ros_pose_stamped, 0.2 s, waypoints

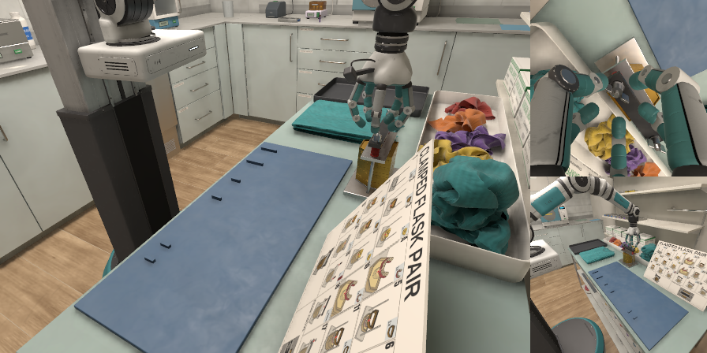R 737 -63 209, 0 0 -100, 7 100 0, 48, tips 0 -32 147, 31 -10 147, 19 26 147, -19 26 147, -31 -10 146. Base. Camera 739 -759 496, -31 78 -54, 94 35 -4
pose: {position: {x: 0.7367, y: -0.0631, z: 0.2095}, orientation: {x: -0.036, y: -0.999, z: 0.002, w: 0.001}}
gripper: {position: 0.0480}
thumb: {thumb_x: 0.0000, thumb_y: -0.0318, thumb_z: 0.1468}
index: {index_x: 0.0306, index_y: -0.0101, index_z: 0.1471}
middle: {middle_x: 0.0188, middle_y: 0.0263, middle_z: 0.1468}
ring: {ring_x: -0.0186, ring_y: 0.0259, ring_z: 0.1467}
little: {little_x: -0.0307, little_y: -0.0095, little_z: 0.1462}
base: {forward: 0.0000, left: 0.0000, turn_left: 0.000}

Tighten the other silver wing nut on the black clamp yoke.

pose: {position: {x: 0.7367, y: -0.0625, z: 0.2095}, orientation: {x: -0.037, y: -0.999, z: 0.002, w: 0.001}}
gripper: {position: 0.0483}
thumb: {thumb_x: 0.0000, thumb_y: -0.0324, thumb_z: 0.1468}
index: {index_x: 0.0305, index_y: -0.0096, index_z: 0.1472}
middle: {middle_x: 0.0192, middle_y: 0.0264, middle_z: 0.1462}
ring: {ring_x: -0.0194, ring_y: 0.0265, ring_z: 0.1468}
little: {little_x: -0.0310, little_y: -0.0095, little_z: 0.1462}
base: {forward: 0.0001, left: -0.0001, turn_left: 0.000}
